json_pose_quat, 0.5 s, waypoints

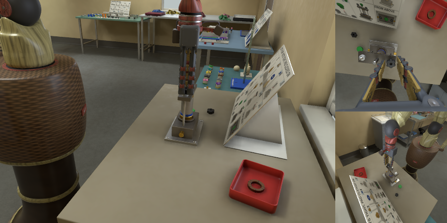R 580 -185 992, 0 0 -100, -10 -100 0, 38. Base. Camera 495 -913 1263, 4 89 -44, 100 -3 3
{"arm": {"position": [0.580, -0.185, 0.992], "rotation": [0.001, 0.999, -0.049, 0.002], "gripper": 0.038}, "base": [0.000, 0.000, 0.000]}

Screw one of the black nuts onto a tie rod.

{"arm": {"rotation": [0.000, 0.886, 0.464, 0.001]}, "base": [0.001, -0.001, 0.000]}
